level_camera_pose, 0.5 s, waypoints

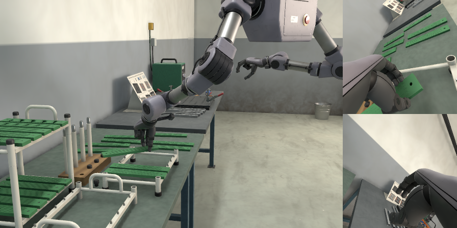R 397 206 1995, -49 78 39, -67 -63 40, 43, tips 15 18 124, 23 76 125, 5 76 125, -11 40 66, -27 38 59. L -102 452 1437, -5 100 1, 36 3 -93, 36, tips 15 -18 124, 22 -69 126, 5 -69 125, -12 -43 55, -28 -40 51. Base. Camera 556, 0 21 98, 100 0 0
R599551749451578539433437540043t500500500i500500500m500500500r500500500l500500500 L475613609495600501536503407036t500500500i500500500m500500500r500500500l500500500 B500500500

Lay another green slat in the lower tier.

Ri500501500l500500501 L485612594494600502498502400021t504463488i498519494m500518493
